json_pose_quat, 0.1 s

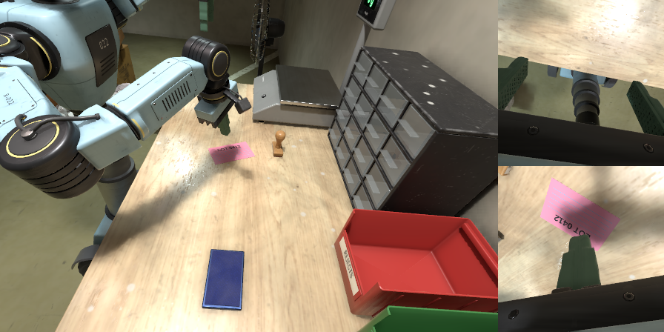R 472 -185 110, 17 26 -95, -41 -86 -31, 0. L 382 119 287, -1 -1 -100, 0 -100 1, 110. Camera 517 -721 484, 4 73 -68, 100 3 9
{"right": {"position": [0.472, -0.185, 0.110], "rotation": [0.147, -0.963, 0.219, -0.056], "gripper": 0.000}, "left": {"position": [0.382, 0.119, 0.287], "rotation": [0.003, 1.000, 0.000, -0.005], "gripper": 0.110}}

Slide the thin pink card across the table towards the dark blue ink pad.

{"right": {"position": [0.486, -0.144, 0.084], "rotation": [0.170, -0.951, 0.248, -0.068]}}
